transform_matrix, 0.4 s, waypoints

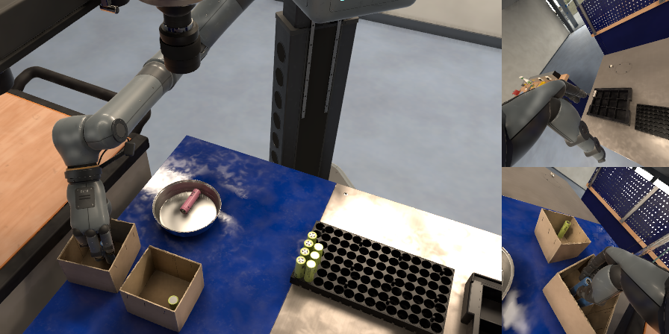R 382 -691 64, 7 -1 -100, 98 -18 7, 8, tips 16 34 123, 25 60 125, 6 58 125, -14 43 56. L 606 -1 479, 0 0 -100, -100 0 0, 96, tips 17 13 122, 29 -106 123, 6 -107 125, -18 -107 121. Camera 993 -623 841, -65 25 -71, 35 94 1
right matrix: 0.177 0.982 0.069 0.382 0.984 -0.176 -0.013 -0.691 -0.001 0.071 -0.998 0.064; gripper: 0.008; thumb: 0.016 0.034 0.123; index: 0.025 0.060 0.125; middle: 0.006 0.058 0.125; ring: -0.014 0.043 0.056
left matrix: 0.000 -1.000 0.000 0.606 -1.000 0.000 0.000 -0.001 0.000 0.000 -1.000 0.479; gripper: 0.096; thumb: 0.017 0.013 0.122; index: 0.029 -0.106 0.123; middle: 0.006 -0.107 0.125; ring: -0.018 -0.107 0.121

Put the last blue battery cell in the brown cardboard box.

right matrix: 0.177 0.982 0.072 0.382 0.984 -0.177 -0.011 -0.692 0.002 0.072 -0.997 0.064; gripper: 0.012; thumb: 0.016 0.032 0.124; index: 0.025 0.063 0.125; middle: 0.006 0.061 0.125
